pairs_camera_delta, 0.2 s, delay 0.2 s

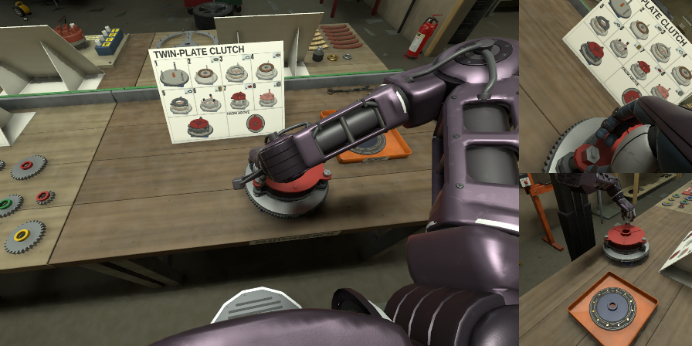R -1 7 526, 0 58 82, -30 -78 55, 29, tips 12 19 105, 20 60 106, 5 60 105, -8 34 55, -17 33 50. Base. Head -10 55. Camera 1425, 0 -57 -82

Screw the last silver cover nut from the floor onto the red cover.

position x=+2 y=-9 z=-12 rotation rx=+0.0 ry=-0.3 rz=-0.3 grip=+1 thumb thumb_x=+0 thumb_y=+0 thumb_z=+0 index index_x=+0 index_y=+0 index_z=+0 middle middle_x=+0 middle_y=+0 middle_z=+0 ring ring_x=+0 ring_y=+0 ring_z=+0 little little_x=+0 little_y=+0 little_z=-1
